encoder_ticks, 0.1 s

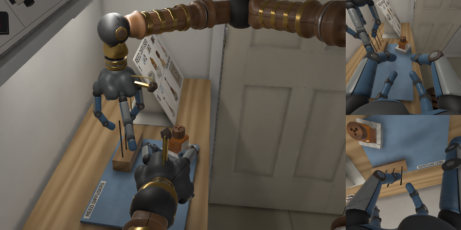R joints 43 81 -89 99 81 -92 15, 706 -191 186, 0 0 -100, 76 65 0, 25, tips 0 -22 179, 140 0 163, 0 23 179, -140 0 163. L joints 59 73 -118 132 -130 16 -36, 503 -59 186, 21 -89 -41, -62 -44 65, 60, tips 0 40 179, 40 0 179, 0 -40 179, -40 0 179. Torso joints 404. Camera 269 619 787, 27 -80 -53, -94 -33 2
2532,2972,1030,3169,2970,1004,2222,25,0,-22,179,140,0,163,0,23,179,-140,0,163,2717,2883,704,3546,566,2228,1644,60,0,40,179,40,0,179,0,-40,179,-40,0,179,404

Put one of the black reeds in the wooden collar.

2533,2970,1031,3167,2970,1004,2227,26,0,-22,179,146,0,157,0,23,179,-146,0,157,2717,2883,704,3546,566,2228,1644,60,0,40,179,39,0,179,-1,-40,179,-40,0,179,404
